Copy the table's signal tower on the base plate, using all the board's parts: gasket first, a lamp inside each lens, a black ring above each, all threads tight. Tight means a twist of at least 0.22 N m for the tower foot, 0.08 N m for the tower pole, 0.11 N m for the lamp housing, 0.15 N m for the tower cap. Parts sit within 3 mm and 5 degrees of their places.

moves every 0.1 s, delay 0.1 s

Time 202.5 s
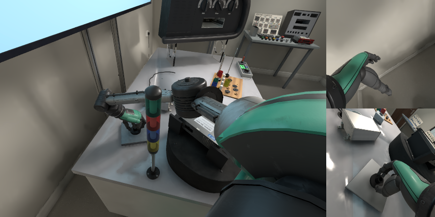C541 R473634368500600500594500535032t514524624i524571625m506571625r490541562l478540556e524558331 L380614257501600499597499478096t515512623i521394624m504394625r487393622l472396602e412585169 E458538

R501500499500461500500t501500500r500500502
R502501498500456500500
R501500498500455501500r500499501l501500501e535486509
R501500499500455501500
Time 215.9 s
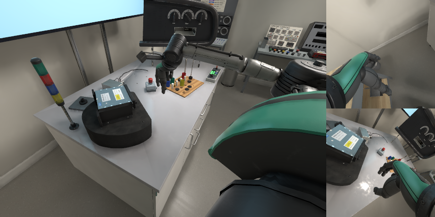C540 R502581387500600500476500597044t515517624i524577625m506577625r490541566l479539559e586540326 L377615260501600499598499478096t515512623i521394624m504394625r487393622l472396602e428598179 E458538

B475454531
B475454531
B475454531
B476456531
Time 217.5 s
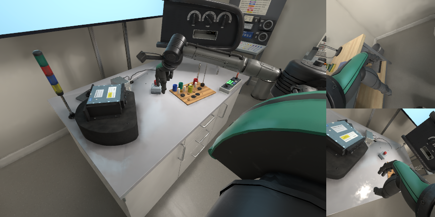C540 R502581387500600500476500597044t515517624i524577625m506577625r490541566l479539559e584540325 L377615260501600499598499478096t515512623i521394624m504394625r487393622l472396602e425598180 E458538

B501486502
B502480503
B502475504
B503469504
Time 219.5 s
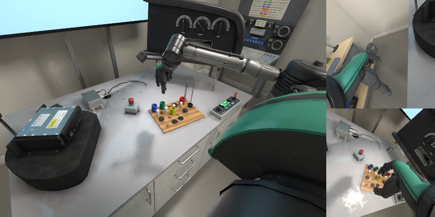C540 R502581387500600500476500597044t515517624i524577625m506577625r490541566l479539559e586540328 L377615260501600499598499478096t515512623i521394624m504394625r487393622l472396602e428598181 E458538

B505440509
B505442509
B505445508
B505449507
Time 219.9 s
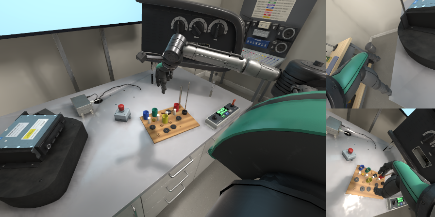C540 R502581387500600500476500597044t515517624i524577625m506577625r490541566l479539559e586540327 L377615260501600499598499478096t515512623i521394624m504394625r487393622l472396602e427598181 E458538

B504453507
B504457507
B503462506
B503467505
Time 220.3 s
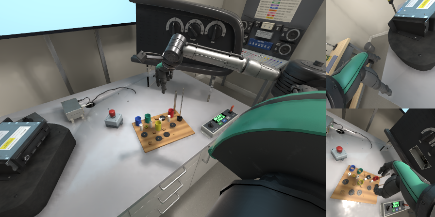C540 R502581387500600500476500597044t515517624i524577625m506577625r490541566l479539559e585540326 L377615260501600499598499478096t515512623i521394624m504394625r487393622l472396602e426598180 E458538

B502472504
B502477503
B502483503
B501488502
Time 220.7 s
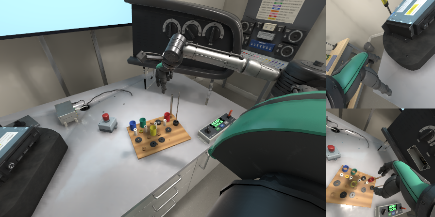C540 R501581387500600500476500597044t515517624i524577625m506577625r490541566l479539559e584540325 L377615260501600499598499478096t515512623i521394624m504394625r487393622l472396602e425598179 E458538

hold
hold
hold
hold
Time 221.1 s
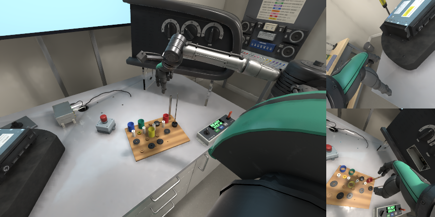C540 R502581387500600500476500597044t515517624i524577625m506577625r490541566l479539559e584540325 L377615260501600499598499478096t515512623i521394624m504394625r487393622l472396602e425598179 E458538

hold
hold
hold
Re499505500
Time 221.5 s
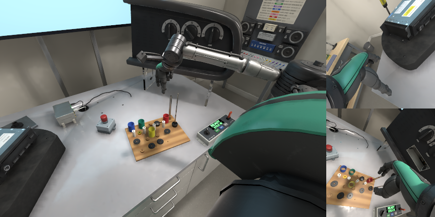C540 R502581387500600500476500597044t515517624i524577625m506577625r490541566l479539559e584540325 L377615260501600499598499478096t515512623i521394624m504394625r487393622l472396602e425598179 E458538

Re498510500
Re498512500
Re497514500
Re497518499
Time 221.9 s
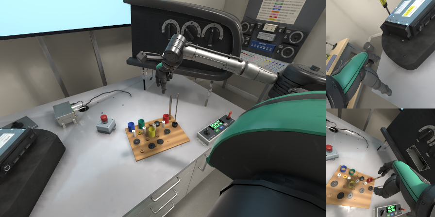C540 R502581387500600500476500597044t515517624i524577625m506577625r490541566l479539559e584545325 L377615260501600499598499478096t515512623i521394624m504394625r487393622l472396602e425598179 E458538

Re495520499
Re493523499
Re491529498
Re487534497
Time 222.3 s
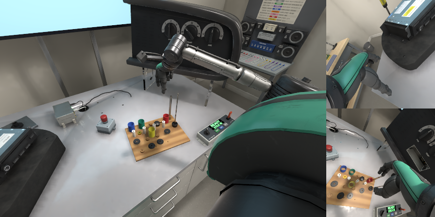C540 R502581387500600500476500597044t515517624i524577625m506577625r490541566l479539559e581554324 L377615260501600499598499478096t515512623i521394624m504394625r487393622l472396602e425598179 E458538

Re483537496
Re479538494
Re476538493
Re481527495
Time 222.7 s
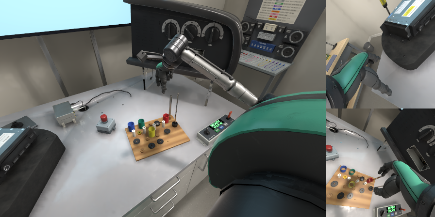C540 R502581387500600500476500597044t515517624i524577625m506577625r490541566l479539559e573569322 L377615260501600499598499478096t515512623i521394624m504394625r487393622l472396602e425598179 E458538

hold
hold
hold
hold
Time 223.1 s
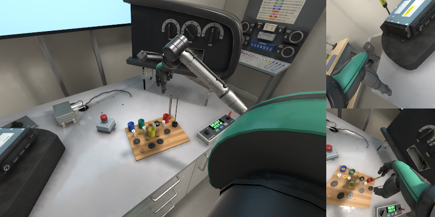C540 R502580387500600500476500597044t515517624i524577625m506577625r490541566l479539559e571572321 L377615260501600499598499478096t515512623i521394624m504394625r487393622l472396602e425598179 E458538

R510509494500502501500
R522520489500504502500
R536531485499506503500
R546537487499508505500e529524455
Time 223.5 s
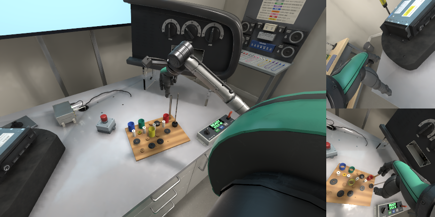C540 R509587383498600500480499598044t515517624i524577625m506577625r490541566l479539559e579575314 L377615260501600499598499478096t515512623i521394624m504394625r487393622l472396602e425598179 E458538

R551543494498510507500e522528449
R550547504498511508500
R543550517499510508500
R535552526500508508500
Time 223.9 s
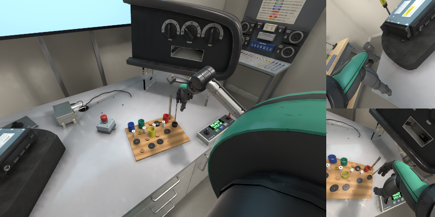C540 R528606385486599499494500600045t515517624i524577625m506577625r490541566l479539559e585586296 L377615260501600499598499478096t515512623i521394624m504394625r487393622l472396602e425598180 E458538

R522554533500505509500
R510555536500502509500
R494556533500499508500
R483553527501498507500
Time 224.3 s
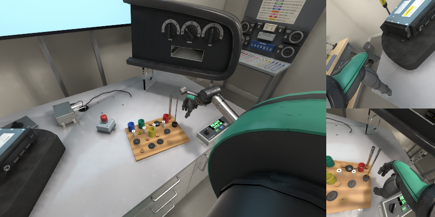C540 R533628398474597498498501600045t515517624i524577625m506577625r490541566l479539559e579590296 L377615260501600499598499478096t515512623i521394624m504394625r487393622l472396602e425598179 E458538

R480543517501498505500
R483531508501499503500
R490516502501499501500
hold
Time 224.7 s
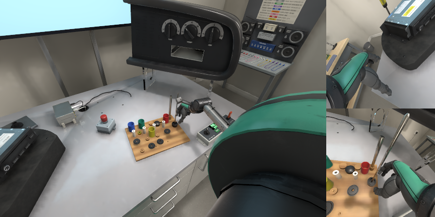C540 R527642402469595498495501600045t515517624i524577625m506577625r490541566l479539559e572592299 L377615260501600499598499478096t515512623i521394624m504394625r487393622l472396602e425598179 E458538

hold
hold
R499500500
hold
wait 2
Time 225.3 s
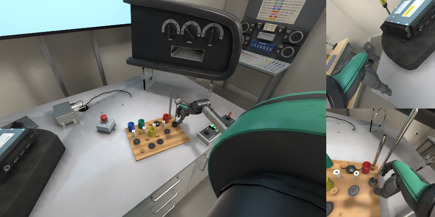C540 R526642403469595499495500600045t515517624i524577625m506577625r490541566l479539559e572592299 L377615260501600499598499478096t515512623i521394624m504394625r487393622l472396602e425598179 E458538

R494507501
R489514501
R489520500
R493521501
R497519500
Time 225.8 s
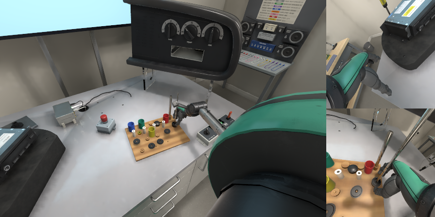C540 R523648403469595498495500600045t515517624i524577625m506577625r490541566l479539559e568594300 L377615260501600499598499478096t515512623i521394624m504394625r487393622l472396602e425598179 E458538

R499513500
R500506499
hold
R500500500
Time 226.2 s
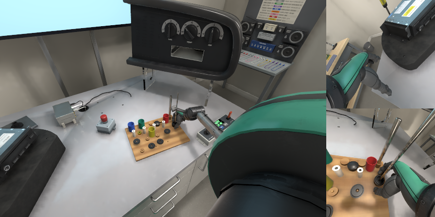C540 R522653403469595499495500600045t515517624i524577625m506577625r490541566l479539559e567594300 L377615260501600499598499478096t515512623i521394624m504394625r487393622l472396602e425598179 E458538

Rt500504500i500498500m500498500
Rt500509500i500492500m500492500
Rt500505500i500489500m500489500
Rt500504500i500496500m500495500
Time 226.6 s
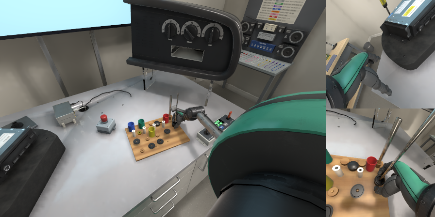C540 R522653403469595499495500600032t515523624i524570625m506571625r490541566l479539559e567594300 L377615260501600499598499478096t515512623i521394624m504394625r487393622l472396602e425598179 E458538

Rt500502500m500500499
Rt501509498i499499499m500499499r500500499l500500499
Rt501514497i499496499m500496499r500500497l500500497
Rt501514497i499494499m500494499
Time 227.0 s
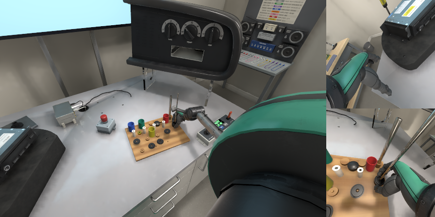C540 R522653403469595499495500600031t515525624i524570625m506571625r490541564l479539558e567594300 L377615260501600499598499478096t515512623i521394624m504394625r487393622l472396602e425598179 E458538

Rt501513497i499492499m500492498r500500497l501501497
Rr500500497
Rl501501498
Rr500500497l500500498
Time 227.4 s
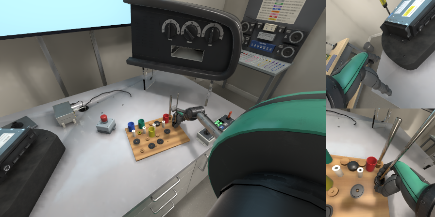C540 R522653403469595499495500600030t515525624i523569626m506570625r490541560l479540554e567594300 L377615260501600499598499478096t515512623i521394624m504394625r487393622l472396602e425598179 E458538

hold
R500498500r500501497l500500498
R500491499
R499484497
R493482488500499500500t500513497r500501498l500501499
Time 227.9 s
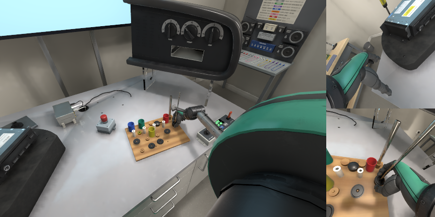C540 R522650403469595499495500600030t515525624i523569626m506570625r490541557l479540552e568594299 L377615260501600499598499478096t515512623i521394624m504394625r487393622l472396602e425598179 E458538

R485484475500498500500
R476486460500496500500
R468487450500494501500
R462490446499493501500
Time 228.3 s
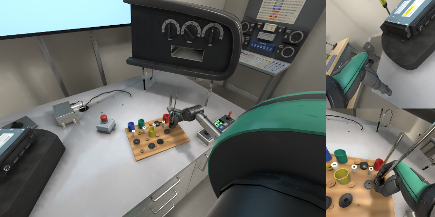C540 R514644388469595498490499600030t515525624i523569626m506570625r490542556l478541551e572597290 L377615260501600499598499478096t515512623i521394624m504394625r487393622l472396602e425598179 E458538

R458492446499492500500
R455494448499492500500
R453497450500491500500e495507483
R451499453500490500500
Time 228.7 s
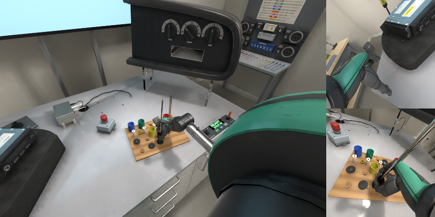C540 R496642367470595494480500598030t515525624i523569626m506570625r490542556l478541551e571601280 L377615260501600499598499478096t515512623i521394624m504394625r487393622l472396602e425598179 E458538

R449501455499489500500
R447501457499490501500
R446503458499490501500
R445504458500490501500
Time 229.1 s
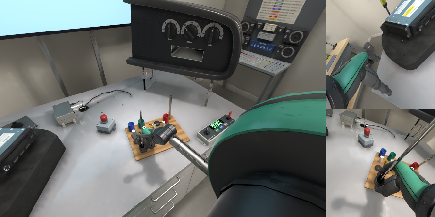C540 R475643349471595489466500594030t515525624i523569626m506570625r490542556l478541551e564604276 L377615260501600499598499478096t515512623i521394624m504394625r487393622l472396602e425598179 E458538

R445505459500490500500
R445506460500491500500
R445506460500492500500e474504505
R445506459500493501500e478500515
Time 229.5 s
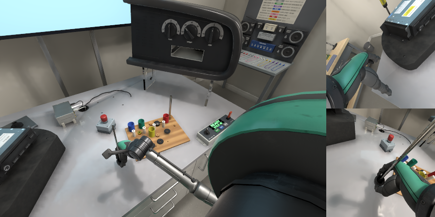C540 R455645334473595486455500590030t515525624i523569626m506570625r490542556l478541551e554607275 L377615260501600499598499478096t515512623i521394624m504394625r487393622l472396602e425598179 E458538

R447507459500494501500e478498520
R449508459499494501500e473498518
R452508460500494500500e472496520
R462508467e476495518
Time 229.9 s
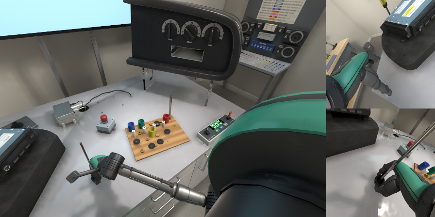C540 R432649315474595484447500585030t515525624i523569626m506570625r490542556l478541551e541606283 L377615260501600499598499478096t515512623i521394624m504394625r487393622l472396602e425598179 E458538

R475507477e482496513
R488505488e491498506
hold
hold
